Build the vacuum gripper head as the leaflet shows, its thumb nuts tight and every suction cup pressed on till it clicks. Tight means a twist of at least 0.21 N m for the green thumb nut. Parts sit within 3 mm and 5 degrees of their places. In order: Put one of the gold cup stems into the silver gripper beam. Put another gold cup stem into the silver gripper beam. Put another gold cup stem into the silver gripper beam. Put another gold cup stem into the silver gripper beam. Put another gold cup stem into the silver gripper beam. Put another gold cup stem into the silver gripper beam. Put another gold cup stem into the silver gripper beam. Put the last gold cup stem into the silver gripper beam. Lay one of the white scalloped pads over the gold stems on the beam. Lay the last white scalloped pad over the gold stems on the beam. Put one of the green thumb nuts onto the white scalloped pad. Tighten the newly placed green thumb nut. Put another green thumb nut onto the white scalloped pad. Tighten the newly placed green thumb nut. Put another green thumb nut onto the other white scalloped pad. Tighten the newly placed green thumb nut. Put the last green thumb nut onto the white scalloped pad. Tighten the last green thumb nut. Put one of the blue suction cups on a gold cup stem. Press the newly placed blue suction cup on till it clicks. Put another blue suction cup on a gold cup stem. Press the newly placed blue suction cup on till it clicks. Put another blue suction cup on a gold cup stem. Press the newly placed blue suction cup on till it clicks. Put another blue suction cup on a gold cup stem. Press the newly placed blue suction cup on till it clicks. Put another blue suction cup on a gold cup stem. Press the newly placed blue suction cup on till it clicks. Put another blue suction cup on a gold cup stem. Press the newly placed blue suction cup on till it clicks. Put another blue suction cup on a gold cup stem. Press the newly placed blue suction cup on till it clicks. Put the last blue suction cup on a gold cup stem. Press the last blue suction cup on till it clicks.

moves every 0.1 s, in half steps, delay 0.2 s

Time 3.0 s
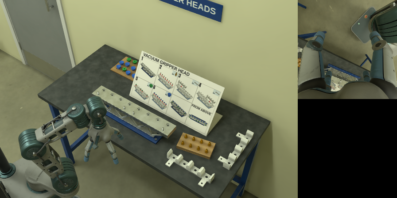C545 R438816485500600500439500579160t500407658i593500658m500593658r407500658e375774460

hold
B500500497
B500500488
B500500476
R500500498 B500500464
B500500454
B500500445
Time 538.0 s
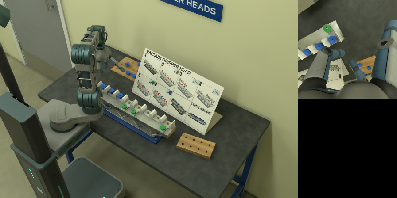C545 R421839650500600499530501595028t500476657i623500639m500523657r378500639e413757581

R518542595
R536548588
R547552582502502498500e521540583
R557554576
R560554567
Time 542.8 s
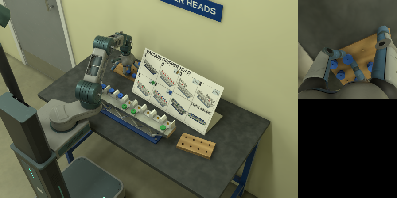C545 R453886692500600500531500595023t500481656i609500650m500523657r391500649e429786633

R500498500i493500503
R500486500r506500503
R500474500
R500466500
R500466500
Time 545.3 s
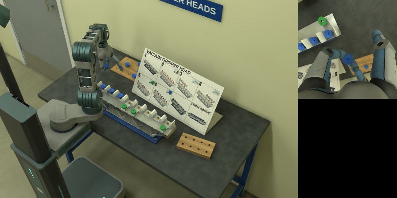C545 R425839650501600501525499597023t500481656i598500655m500523657r402500655e413757580

R551490406
R550492408
R556494411
R561498414498498500500
R565502417
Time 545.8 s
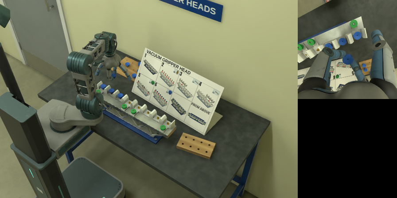C545 R438836625500600500524500597023t500481656i598500656m500523657r402500655e411756560

R566506421
R558512434
R547520448
R531532465
R518542479500498498500e513500496
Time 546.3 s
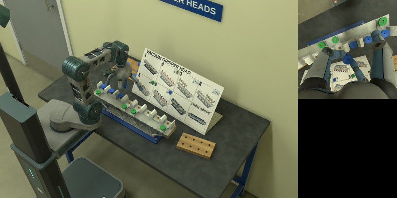C545 R454837604500600500523500597023t500481656i598500656m500522657r402500655e408756551

R510546490
R505544493
R502538498
R500532498
R500528498
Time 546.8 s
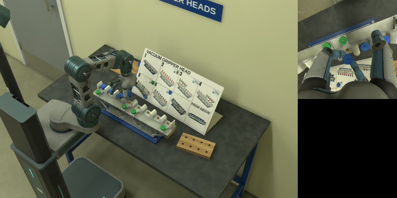C545 R460847598500600500522500598023t500481656i598500656m500522657r402500655e411756552

R500526500
R500518502
hold
Ri500500499m500470482
hold
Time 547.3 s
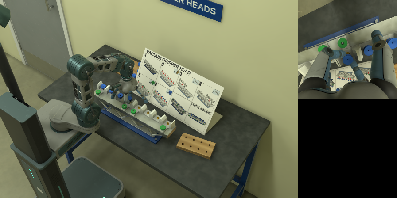C545 R460855598500600500522500598023t500481656i598500656m500522657r402500655e413756554

hold
R500502500t500519490m500467479
R500506500m500466478
R500508500i500500501
R500508500
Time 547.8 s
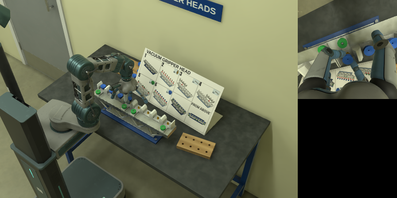C545 R460855598500600500522500598022t500481656i598500655m500522657r402500655e413756554

R500506500
R500506500
hold
hold
hold
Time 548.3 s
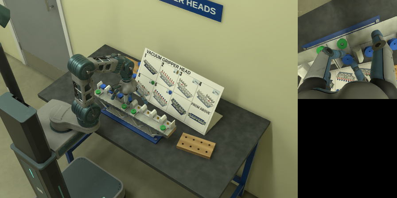C545 R460856598500600500522500598022t500481656i598500656m500522656r402500655e414756554

hold
hold
R500504500
R500506500
R500508500
R498508498
R500510498
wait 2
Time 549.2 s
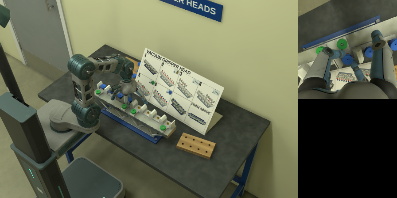C545 R460857598501600500522499598022t500481656i598500656m500522656r402500655e414756555

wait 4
R500504500
R500502500t500515493i501500499m500474485
R500500500t500505498i500500499m500491496
R500498500t500499500i500500501m500501500
R500496502t500497500i500500501m500503500
R500492502t500496500m500504500
R500484502i500500499
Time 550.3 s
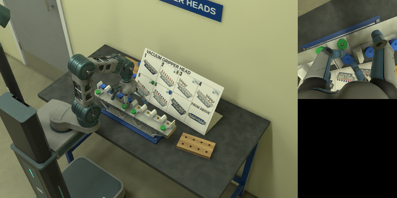C545 R460857598500600500522500598025t500479657i598500656m500523657r402500655e414756555

R500478502i499500500
R500476500t500498500i504500497m500499500r495500498
R498480500t500504501i526500481m500497501r474500483
R500486500t500504501
R500490502i520500485m500497501
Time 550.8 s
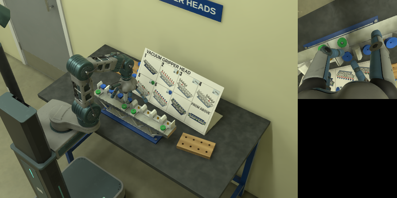C545 R460853598500600500522500598032t500475657i598500656m500527657r402500655e412756553

Rt500503500m500495500r492500493
R500498500t500503499m500497499
Rt500507497i498500502m500492496r502500502
Rt500505500i501500500m500495500r499500500
R500502500m500497501
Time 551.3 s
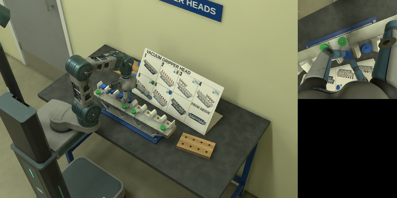C545 R459850599500600500522500598022t500480658i624500638m500521657r376500638e412756553

Rt500502501
Rt500504500m500497501
Rt500505500m500496500
Rt500505500m500495500
Rt500505500m500495500
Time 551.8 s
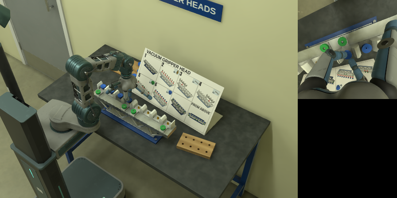C545 R460851599500600500522500598011t500487657i624500638m500517657r376500638e412756553

Rt500505500m500495500
Rt500503500m500495500
Rm500495500
Rt500505497m500492496
Rt500513492i497500503m500481488r503500503
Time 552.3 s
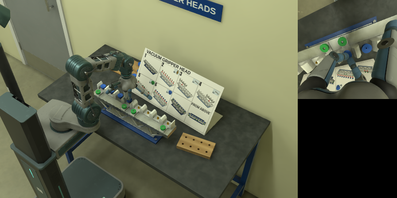C545 R460851599500600500522500598000t500493658i624500638m500510658r376500638e412756553

Rt500521486i494500505m500470478r506500505
Rt500523484i493500506m500466474r507500506
Ri493500506m500467474r507500506
Ri493500505r507500505
R500502500i493500505r507500505
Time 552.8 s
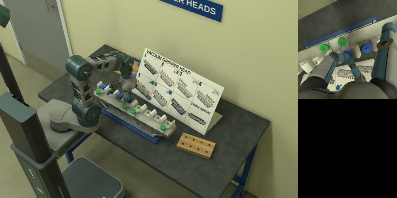C545 R460851599500600500522500598000t500495656i618500643m500508657r382500643e412756553

R500504500i493500505r507500505
R500506500i493500505r507500505
R500508500i493500505r507500505
R500508500i496500503r504500503
R500508500i499500500r501500500
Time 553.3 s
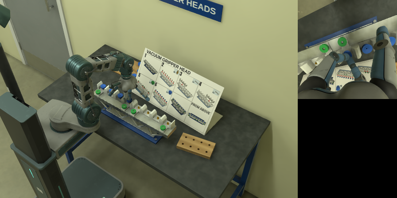C545 R460852599500600500522500598000t500495656i608500651m500508657r392500651e412756553

R500510498i503500498r497500498
R500514498
R500518498i503500498r497500498
R498516498
R500520498
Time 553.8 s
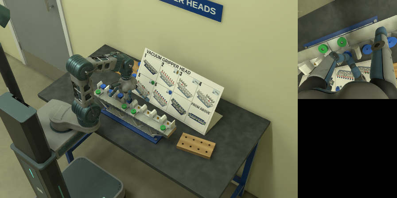C545 R460853599501600501522499598000t500495656i608500651m500508657r392500651e413756553

R501522496
hold
hold
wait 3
R500506498
R500492498
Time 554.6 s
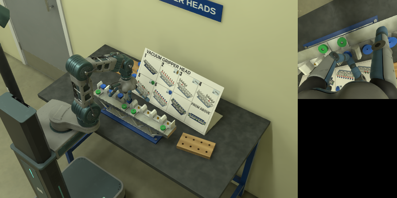C545 R459853599501600501522499598000t500496656i609500650m500508657r391500650e412756553

R500476498
R498464500
R497462504
R492466509
R480462519500498500500
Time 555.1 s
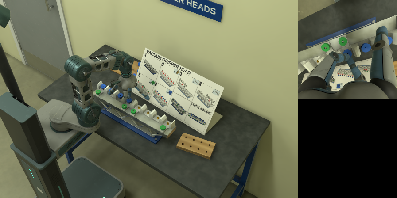C545 R459848598501600500522499598000t500496656i609500650m500508657r391500650e411756552

R464460530500496500500
R448460547500494502500
R435466561498492502500m500467475
R430482568498490502500t500514490i504500497m500475483r496500497
R427494571500490500500t500501497i506500496m500492494r494500496
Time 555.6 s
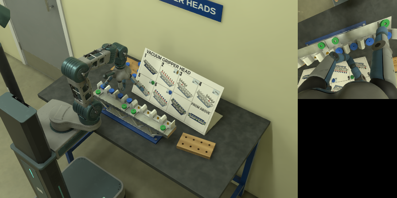C545 R451837606500600500519500598000t500496656i609500650m500508657r391500650e408756550

R429500572500492500500t500489501i512500490m500508500r488500490
R433502575502492502500t500491502m500507501
R437506582502490502500t500487502i509500492m500512502r491500492
R446508587500488502500t500493501m500508501
R455512593500488500500t500491500i503500497m500510500r497500497
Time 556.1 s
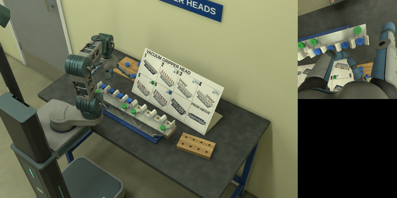C545 R432836625501600500511500599008t500486657i620500642m500513657r380500642e410757557

R467516596502490500500t500496500m500505500
R477520597502490500500t500490500m500511500
R487524597502488500500t500492500
R499528600502488500500e510518596
R510532596502486500500
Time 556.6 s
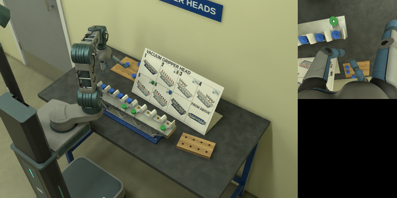C545 R423840650500600499501501600033t500474658i624500639m500526657r376500639e413756579

R526540588502486500500
R537544584502486500500
R546548580502486498500
R553550573502486498500
R559552562502486498500
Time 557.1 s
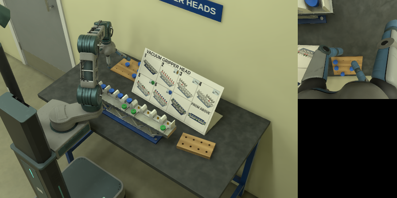C545 R428850674500600499489501599042t500470658i624500638m500530657r376500639e416763604

R568554550502488498500
R574552529
R579550513502498498500
R580546499
R577542492
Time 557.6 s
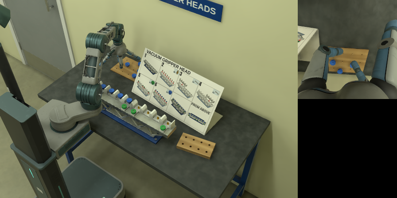C545 R444863687500600499479501598042t500470658i624500638m500531657r376500639e422773622

R563536490
R547532491
R528528491
R520526490
R514524490
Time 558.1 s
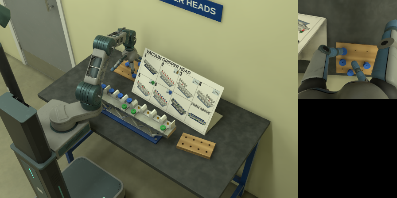C545 R460873686500600500479500598042t500470658i624500638m500531657r376500639e431780625

R510522492500500500500
R505514495
R502506498
hold
hold
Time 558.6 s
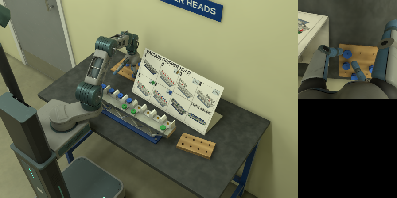C545 R463879684500600500479500598042t500470658i624500638m500531657r376500639e434782626

hold
R500510502
R499520504
R499524504e506518503
R500524502e506516501
R502522498
R500522500
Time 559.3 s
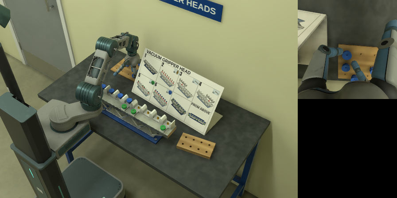C545 R463882684500600500479500598042t500470658i624500638m500531657r376500639e434784627

R500514500
hold
hold
hold
hold
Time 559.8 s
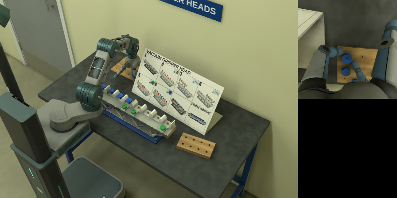C545 R463886684500600500479500598042t500470658i624500638m500530657r376500639e435786627

Rt500505500m500495500
hold
Rt500506500m500495500
Rt500506500m500495500
Rt500506500m500495500
Rt500506500m500495500
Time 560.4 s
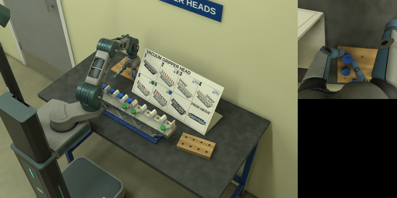C545 R463886684500600500479500598031t500475658i624500638m500526657r376500639e435786627

Rt500504498m500495498
Rt500511494i498500502m500483492r502500502
Rt500517489i494500505m500473484r506500505
Rt500519489i493500506m500470482r507500506
Ri493500506r507500506
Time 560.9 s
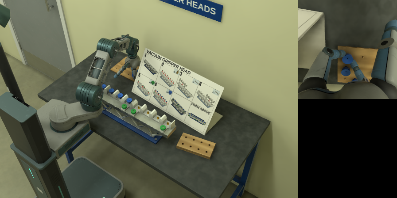C545 R463886684500600500479500598024t500480657i623500639m500523658r377500639e435786627

Rt500518491i493500505r507500505
Ri493500505r507500505
Ri493500505r507500505
Ri493500505r507500505
Ri493500505r507500505
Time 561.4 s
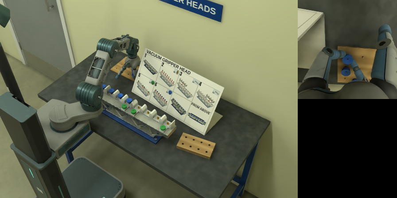C545 R463886684500600500479500598023t500480656i612500648m500522657r388500648e435786627

hold
Ri499500500r501500500
Ri503500498r497500498
R500498500
R500486500i498500501m500470482r502500501
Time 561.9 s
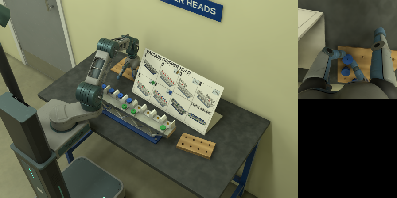C545 R463886684500600500479500598023t500480656i605500653m500522657r395500653e435786627

R498474500i498500501r502500501
R498468500
R498468500i498500501r502500501
R496468501t500517491i497500501r503500501
R489468502
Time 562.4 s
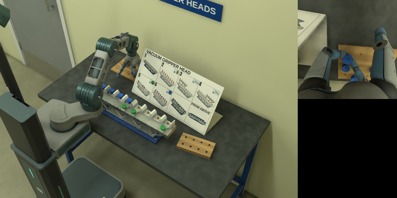C545 R463881684500600500479500598023t500480656i605500652m500522657r395500652e434784626

R473464505i497500502r503500502
R454460507500502500500i495500502r505500502
R433452509500504500500
R421446509i498500501r502500501
R413444508500504502500i498500501r502500501
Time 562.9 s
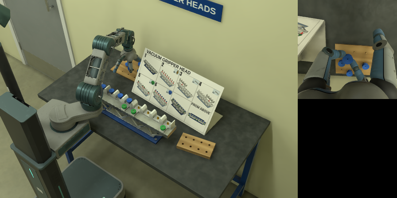C545 R455871685500600500480500598023t500480656i600500655m500522657r400500655e431779624

R413442499498504502500
R419440484498506500500
R425440465500508500500
R435442447500510502500
R446444431500512502500
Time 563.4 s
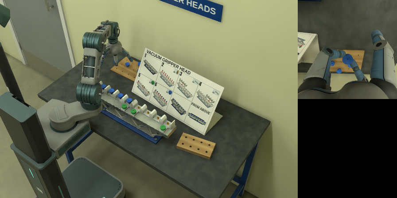C545 R434856685501600500485500599023t500480656i597500656m500522657r403500656e419769619

R463448419498514502500
R478454412498514502500
R506464407498512502500
R532472408498508502500
R554482413498506502500
